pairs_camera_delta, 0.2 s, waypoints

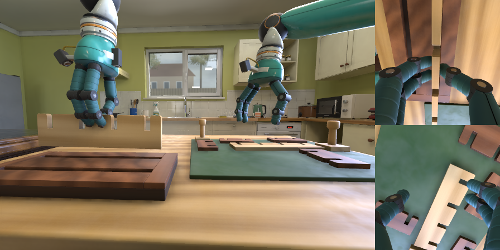R 185 -20 385, -18 98 1, -43 -9 90, 83, tips 0 -51 145, 12 50 146, -12 50 147. L -172 -12 284, -2 100 4, 7 -4 100, 3, tips 0 8 145, 12 -12 146, -12 -12 146. Base. Head -21 4. Camera 109, 0 -100 -8

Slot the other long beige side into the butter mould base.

R: position x=+40 y=+18 z=+21 rotation rx=+0.5 ry=+16.5 rz=-5.8 grip=+1 thumb thumb_x=+0 thumb_y=+0 thumb_z=+0 index index_x=+0 index_y=+0 index_z=+0 middle middle_x=+0 middle_y=+0 middle_z=+0 | L: position x=-2 y=+6 z=+0 rotation rx=-0.2 ry=-1.0 rz=+0.7 grip=-3 thumb thumb_x=+0 thumb_y=-29 thumb_z=-18 index index_x=+0 index_y=+24 index_z=-12 middle middle_x=+0 middle_y=+22 middle_z=-11 | base forward=+0 left=+0 turn_left=+0.0 | head pan=+0.2 tilt=+0.0
